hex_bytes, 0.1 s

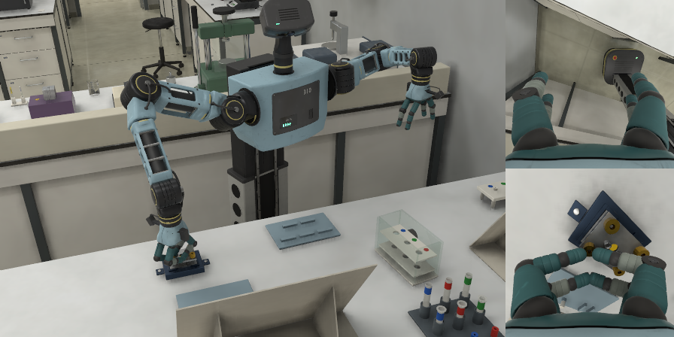R -244 940 1193, 3 100 -2, 58 0 82, 6, tips 19 -11 109, 19 11 109, -19 5 107, -19 -5 107. L 536 777 1733, 0 100 0, -81 0 -59, 112, tips 19 66 131, 19 -66 131, -19 -66 131, -19 66 131. Base. Camera 988, -2 48 88, 100 4 0

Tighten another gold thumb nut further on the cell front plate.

7F880B7F48117F27EEE768007D980080082780080081D8028007E3802800800800800800800000800800800800800800800800800800800800800800800
